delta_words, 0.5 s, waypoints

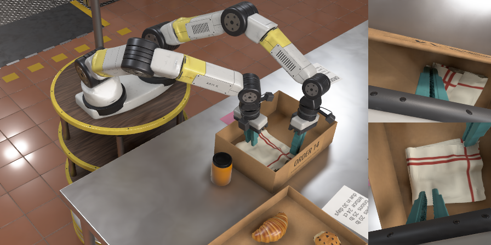R 254 1221 1321, 14 98 15, 71 1 -71, 14. L 411 1261 1313, -14 98 -14, -69 -20 -69, 4. Camera 1281, 1 65 76, 100 -1 0

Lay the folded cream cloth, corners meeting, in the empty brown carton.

L left 1 down 1 tipaway 0 open 4
